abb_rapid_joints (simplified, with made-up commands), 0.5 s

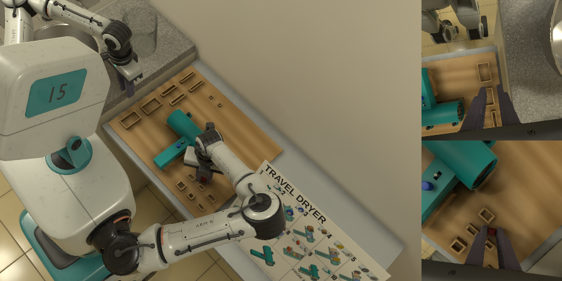R joints 110 29 -124 114 -83 62 41, 391 -122 23, 0 0 -100, 61 -80 0, 20. L joints 114 59 -101 126 106 -91 70, 351 228 157, 0 1 -100, -5 100 1, 23. Torso joints 363. Base. Camera 7 -468 1279, 35 31 -89, 76 -64 7
T_ROB_R: MoveAbsJ [109.9,28.9,-123.8,114.1,-82.7,61.8,40.9], v10, fine, tool0;
T_ROB_R: g_MoveTo 20.0;
T_ROB_L: MoveAbsJ [113.8,58.5,-100.6,126.4,105.6,-91.0,69.5], v10, fine, tool0;
T_ROB_L: g_MoveTo 22.7;
Set_torso [363.3];
Set_base [0.0,0.0,0.0];

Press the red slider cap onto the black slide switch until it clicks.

T_ROB_R: g_MoveTo 0.0;
T_ROB_L: g_MoveTo 22.2;
Set_base [-0.1,0.0,0.0];
